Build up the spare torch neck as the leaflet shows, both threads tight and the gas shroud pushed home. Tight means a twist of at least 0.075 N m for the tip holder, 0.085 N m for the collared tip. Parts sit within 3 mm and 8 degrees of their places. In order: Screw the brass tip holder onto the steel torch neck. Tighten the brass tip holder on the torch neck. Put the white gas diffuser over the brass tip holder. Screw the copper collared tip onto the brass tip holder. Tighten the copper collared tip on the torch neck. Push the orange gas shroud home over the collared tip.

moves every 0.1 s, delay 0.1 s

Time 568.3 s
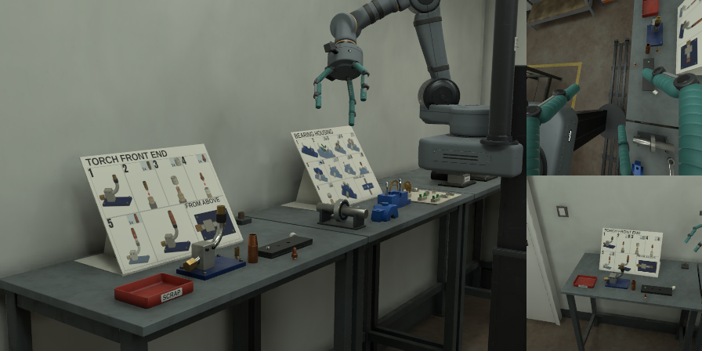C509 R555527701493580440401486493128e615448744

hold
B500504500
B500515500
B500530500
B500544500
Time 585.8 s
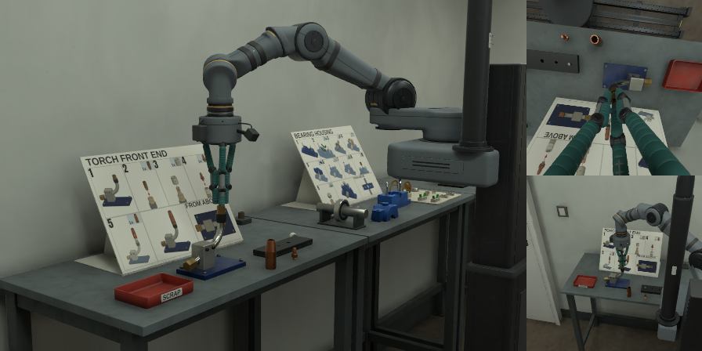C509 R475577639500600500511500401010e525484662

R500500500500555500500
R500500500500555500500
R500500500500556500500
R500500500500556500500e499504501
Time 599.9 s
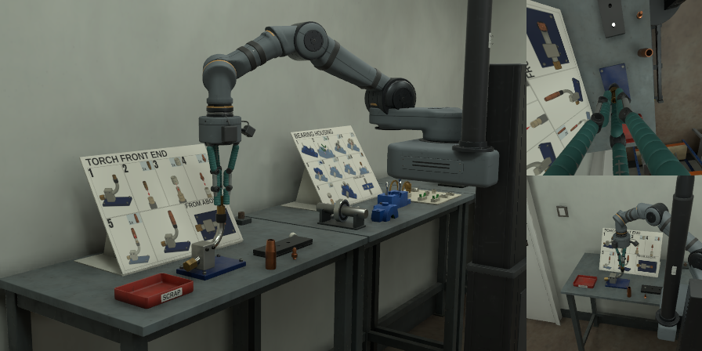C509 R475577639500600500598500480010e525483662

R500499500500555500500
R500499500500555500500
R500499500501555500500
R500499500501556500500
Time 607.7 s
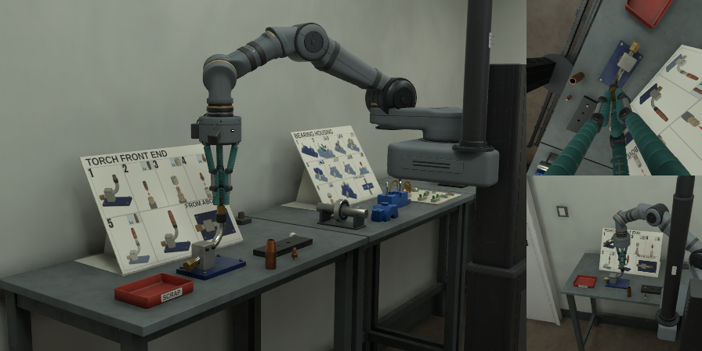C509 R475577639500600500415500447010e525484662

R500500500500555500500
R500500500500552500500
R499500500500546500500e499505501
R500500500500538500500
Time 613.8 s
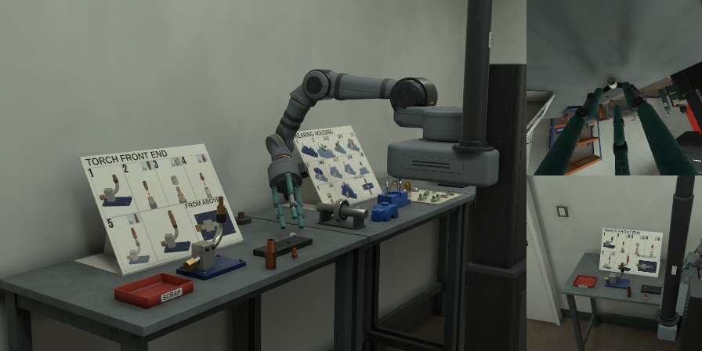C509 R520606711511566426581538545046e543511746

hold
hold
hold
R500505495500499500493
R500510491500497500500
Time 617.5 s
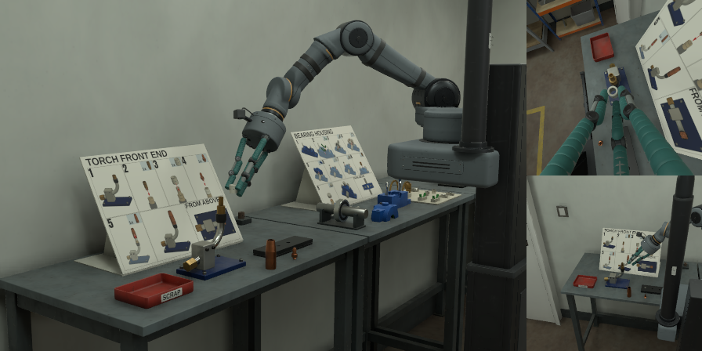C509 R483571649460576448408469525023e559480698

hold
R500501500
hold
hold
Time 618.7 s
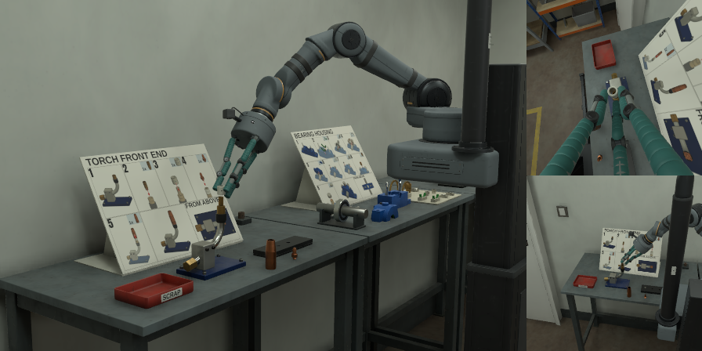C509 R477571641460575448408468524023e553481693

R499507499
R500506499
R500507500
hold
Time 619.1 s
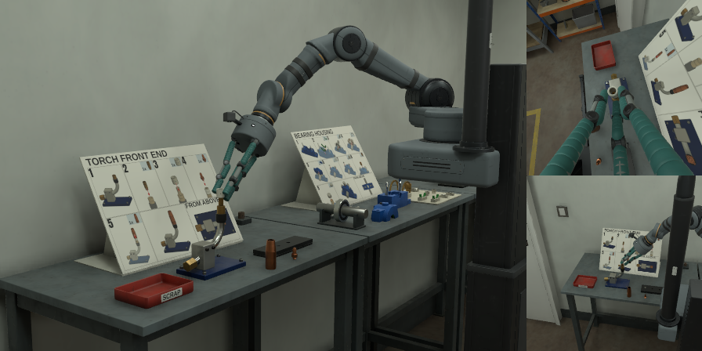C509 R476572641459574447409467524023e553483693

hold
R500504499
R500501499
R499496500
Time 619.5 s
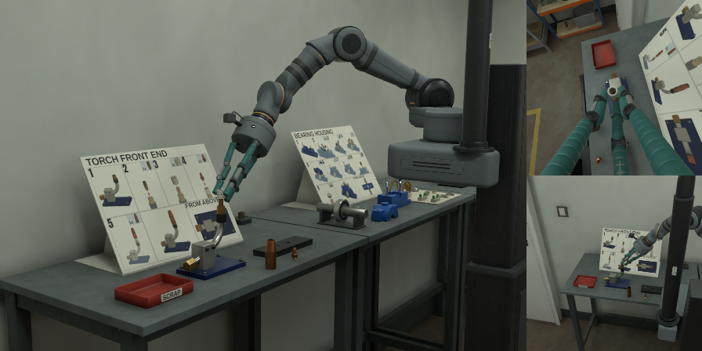C509 R476573641459575448409467524023e553484693

R500493500
R500497500
R500504500
R499506500
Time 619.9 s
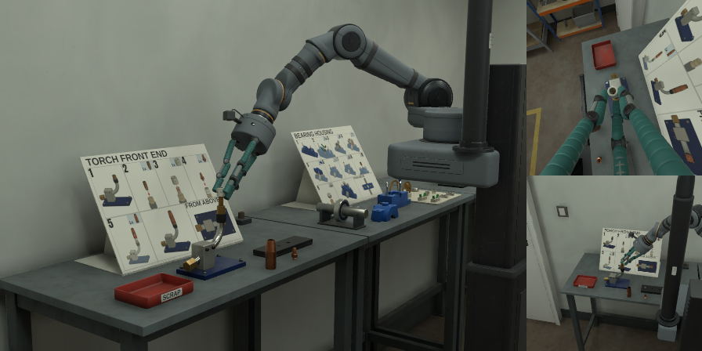C509 R476572641459575448409467524023e553482693

R499505500
hold
hold
hold
R500505500
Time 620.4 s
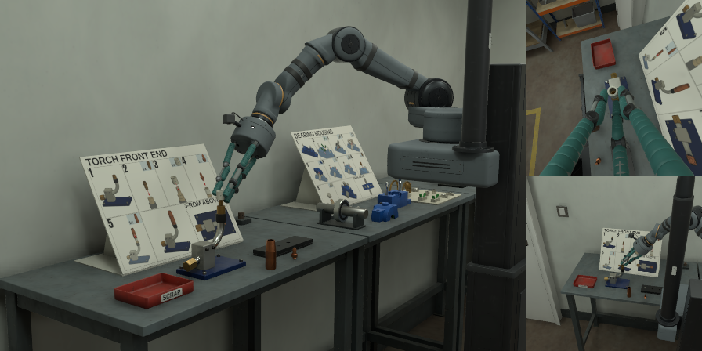C509 R476573641459575448409467524023e553484693

R500510500
R500511500
R500509500
R500505499
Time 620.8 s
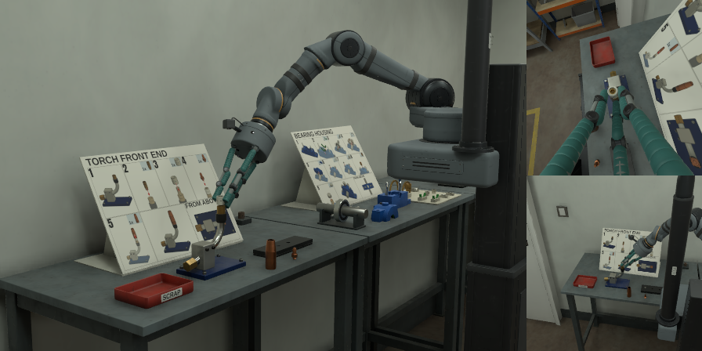C509 R476577641459575448409467524023e552486693

hold
hold
R500502500500500499512
hold
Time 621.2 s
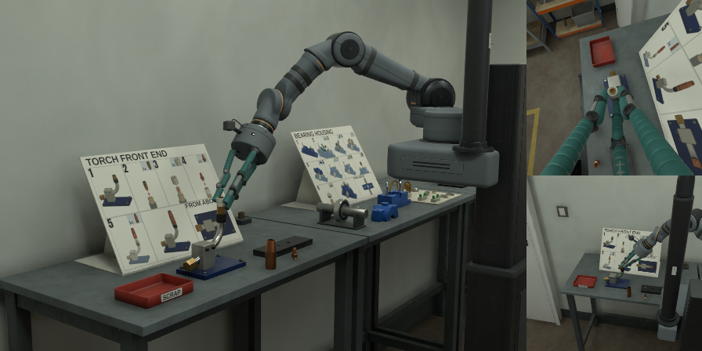C509 R476577641459575448409467524023e552487693

hold
hold
R500499500
hold
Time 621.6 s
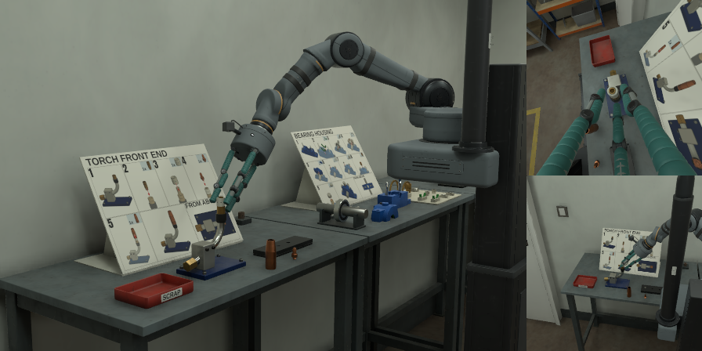C509 R476578641460575448409468524035e552487693

R499495500
R499487500
R502479500503498501500
R507473502507493503500
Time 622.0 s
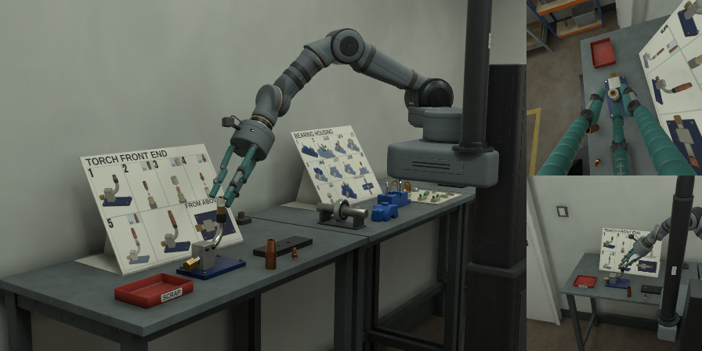C509 R476574641460575448409467524035e552485693

R515483504514482506500
R525508508522470510500
R530526510527462511500e505499492
R532531510528459510500e503501489
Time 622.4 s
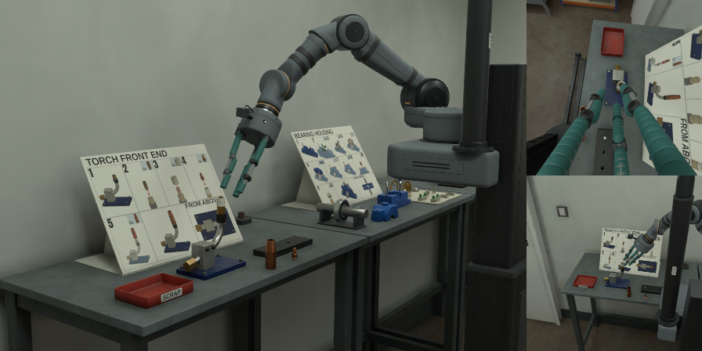C509 R484572643466583455412455484035e555476692

R533530510527457509500
R533531510525455506500
R533531510523455504500
R532531511522454502500
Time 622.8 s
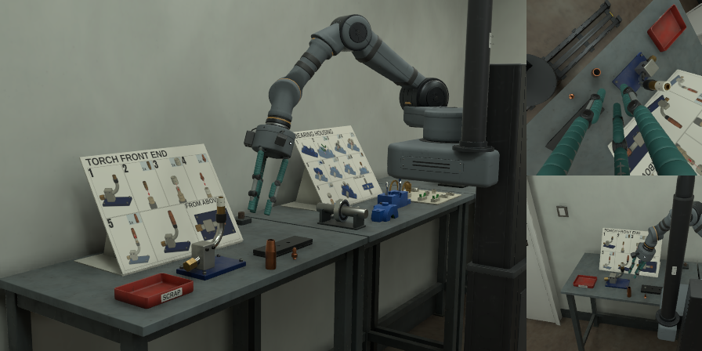C509 R498585648479594472451465420035e555477687

R532529511520453500500
R532529511518453498500
R530527510516457496500
R525523508512463495500
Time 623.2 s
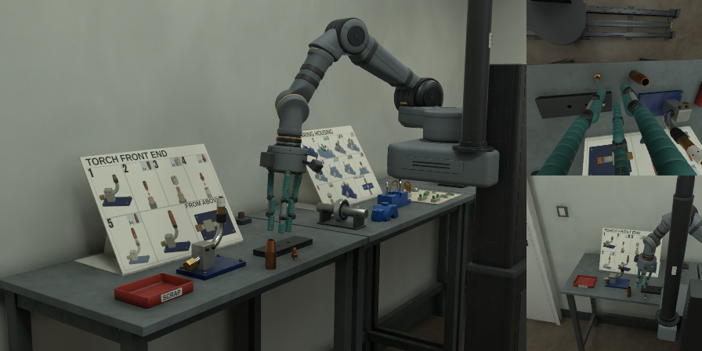C509 R512598653492599489518491402035e552479680

R519517506509473496500
R512511504506483497500
R507505502503490498500
R503502501
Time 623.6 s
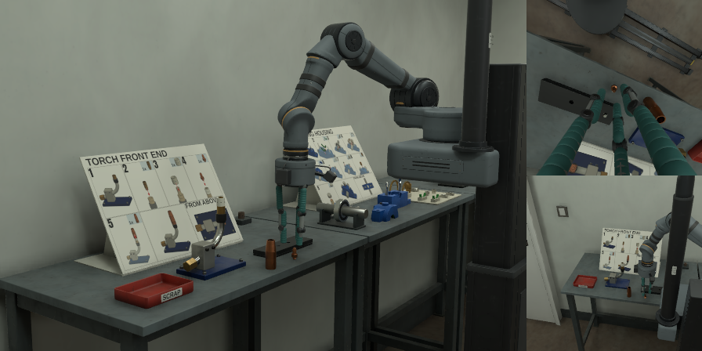C509 R519605655499600500552500415035e549483674

hold
R500500500
hold
hold
R499506499500500500491
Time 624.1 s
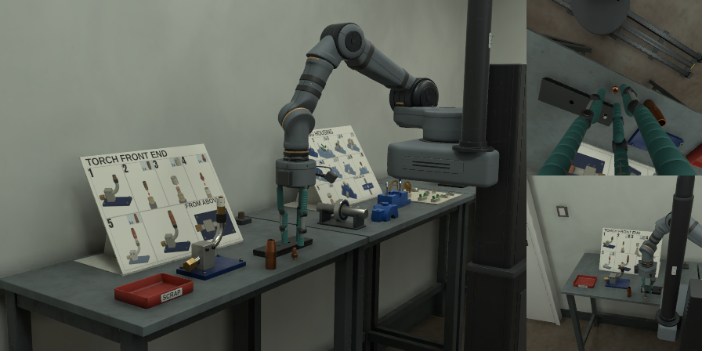C509 R520605655499600500553500415035e549483674

R499512499
R499517499
R500519500
R500515500
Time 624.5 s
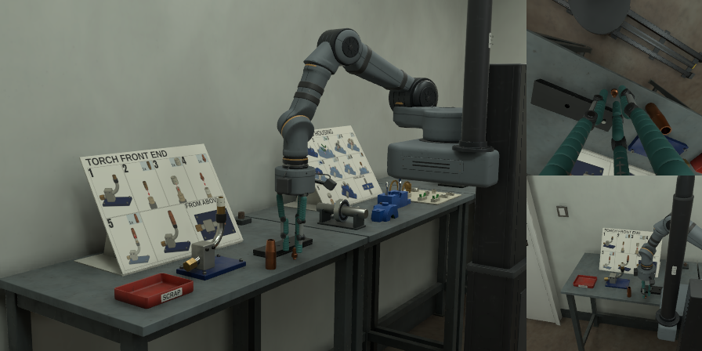C509 R519610655500600500553500415026e547486673

R500510500500500500474
hold
hold
R500500500
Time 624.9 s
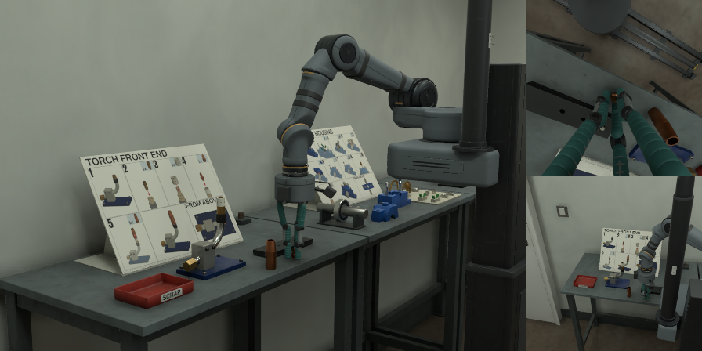C509 R519614655500600500553500415015e546490671

hold
hold
R500499500
R500492500500495500500
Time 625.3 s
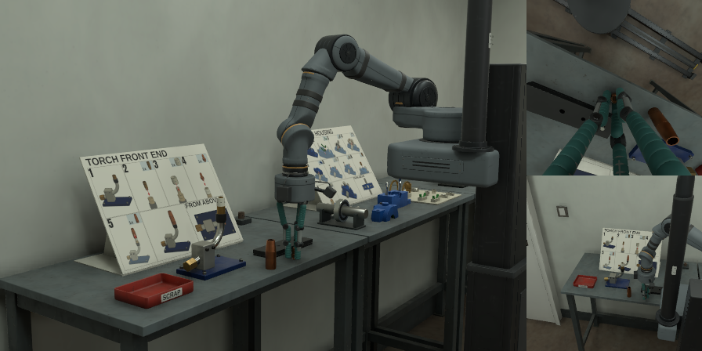C509 R519614655500600500553500415013e546490672

R499482500500488500500
R492470497500476500500
R483460494500465499500
R475456491500458499500e498479504
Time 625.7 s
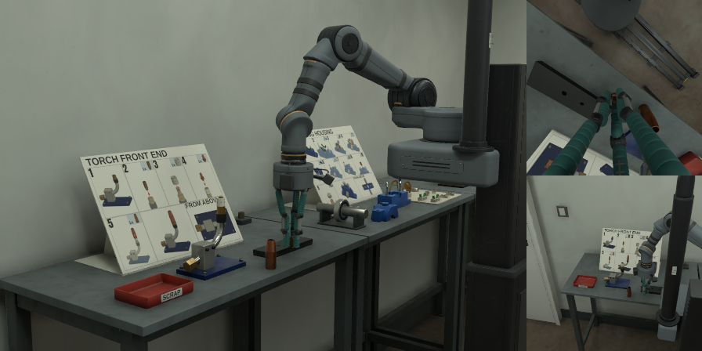C509 R517604654499600500574500432013e547484673

R470456489501454500500
R469457489501453500500
R468458488500453500500
R465461487500451500500
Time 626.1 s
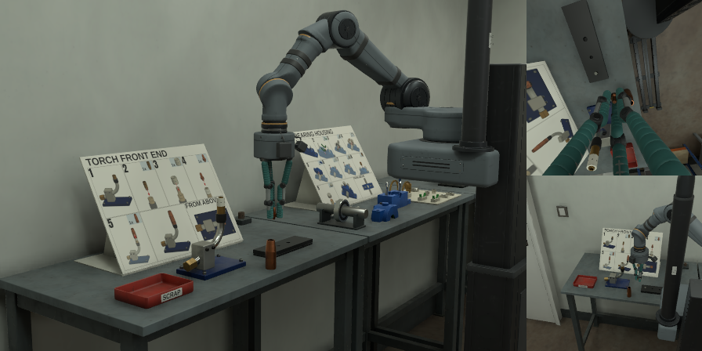C509 R505585649500600499600500494013e545476674

R462465487501450500500
R459471485501451500500
R458477484500453500500
R461485486500459501500
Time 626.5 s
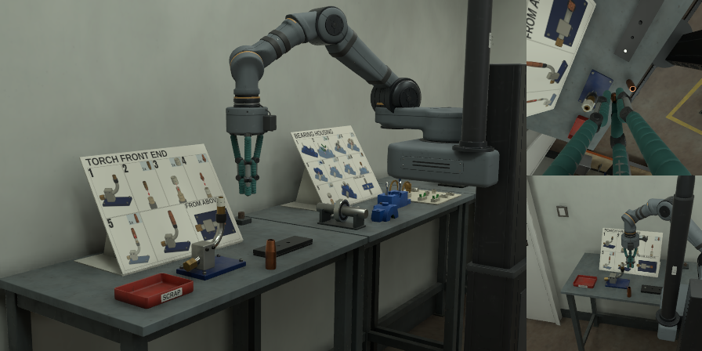C509 R488571643501600500578500563013e537474670

R466492488500466501500
R475497491500476501500
R485500494500486501500
R493500498500494501500
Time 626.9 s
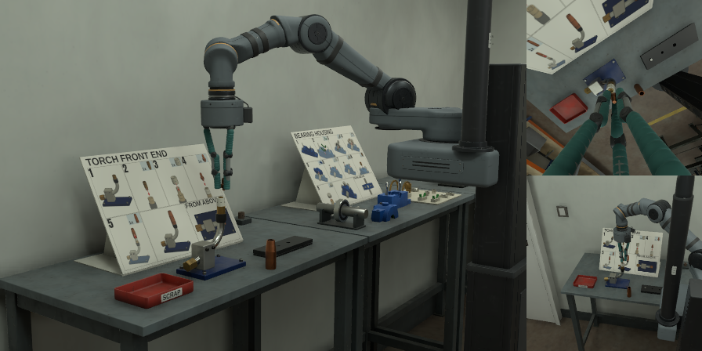C509 R476567639501600500543500591013e528479663

R498499500500498501500
hold
hold
hold
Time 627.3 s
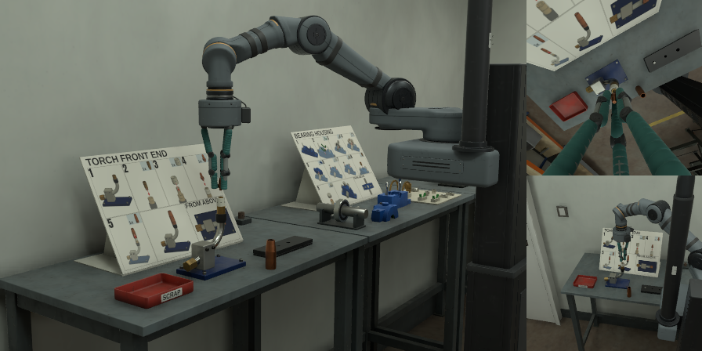C509 R474567639500600500539500592013e527480663

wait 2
R500505500
R500509500
R500510500
R500508500
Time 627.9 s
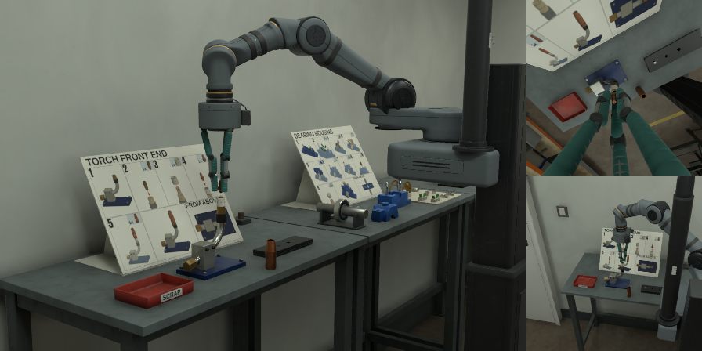C509 R475569639500600500539500592013e526481662

R500506500
R500504500500504500500
R499504500500523500500
R499504500500544500500
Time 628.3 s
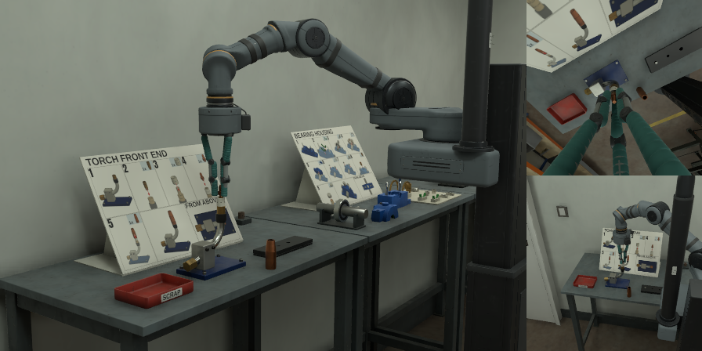C509 R475571639500600500541500591013e526482662

R499504500500554500500e501504502
R499504500500556500500e501504502
R499503500500556500500e501504502
R499503500500555500500
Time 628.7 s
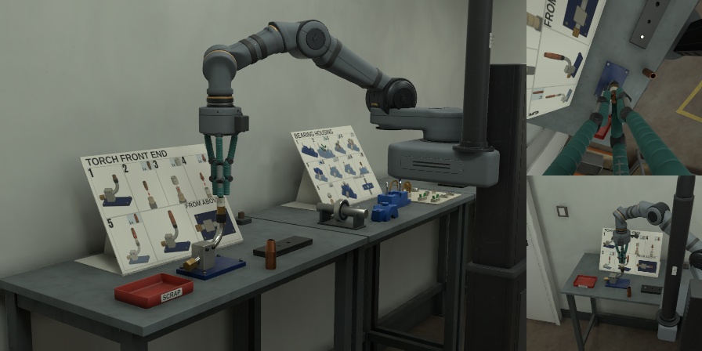C509 R475571639500600500592500540013e526482663

R499503500500556500500
R499503500500557500500
R499503500500556500500
R499503500500556500500
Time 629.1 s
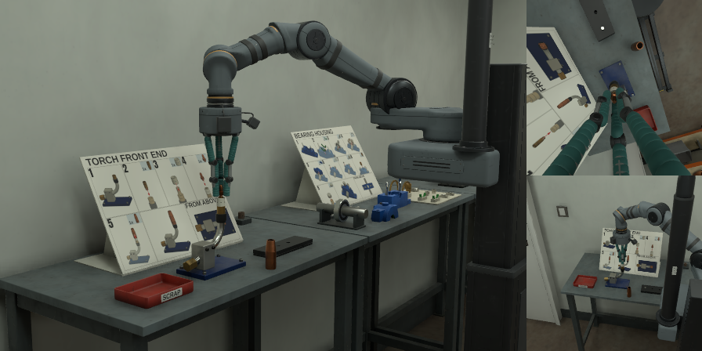C509 R475571639500600500591500458013e526483663

R499503500500555500500
R499503500500556500500
R499503500500556500500e499506501
R499503500500556500500
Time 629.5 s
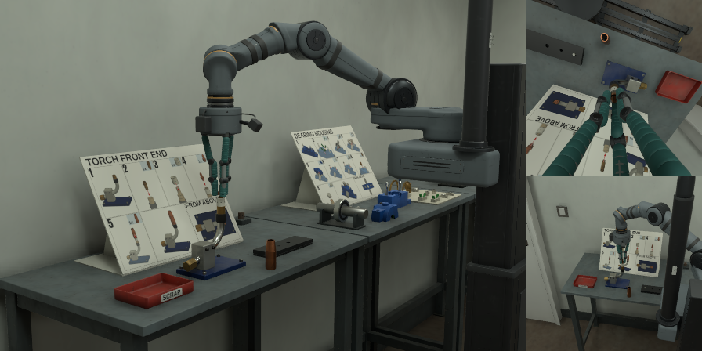C509 R475572639500600500530500405013e526483663

R499503500500555500500
R499503500500556500500
R499503500500556500500
R499503500500556500500
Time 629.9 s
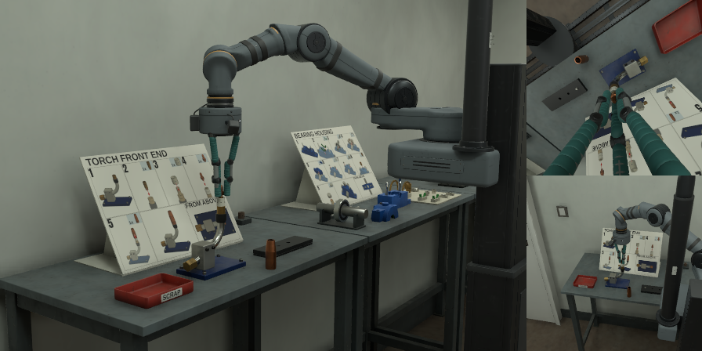C509 R475572639500600500450500414013e526484663

R499503500500556500500
R499503500500556500500e500508502
R499503500500556500500
R499503500500556500500
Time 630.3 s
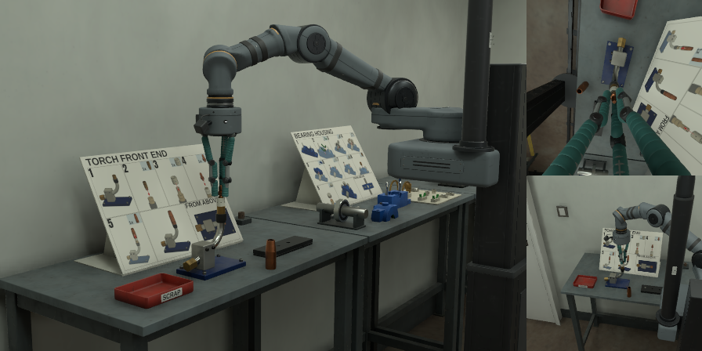C509 R475572639500600500402500480013e526486664

R499503500500556500500
R499503500500556500500
R499503500500556500500
R499503500500552500500
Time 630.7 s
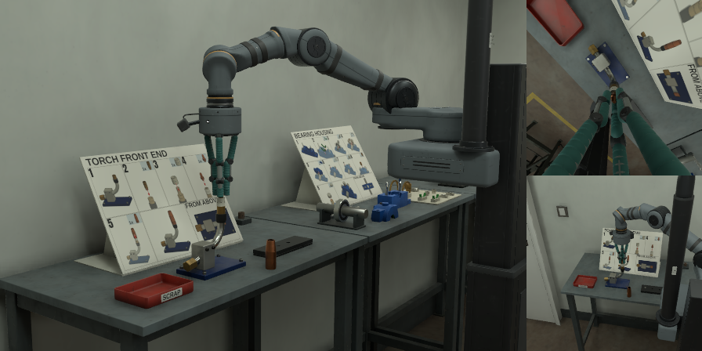C509 R475572639500600500420500559013e526487664

R499503500500533500500
R499503500500512500500
hold
hold
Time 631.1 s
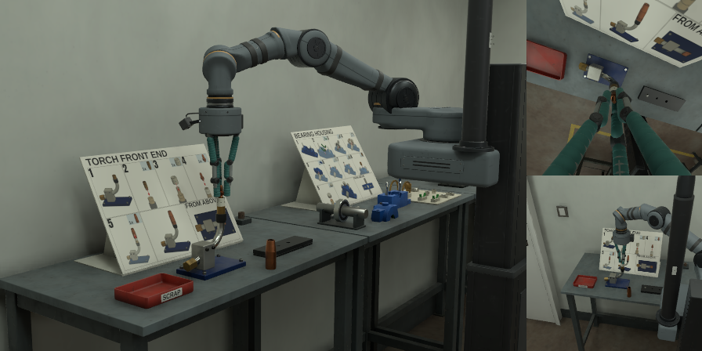C509 R475572639500600500458500591013e526488664

R499502500
R499502500500500500510
R499501500500500500509
hold
R500500501
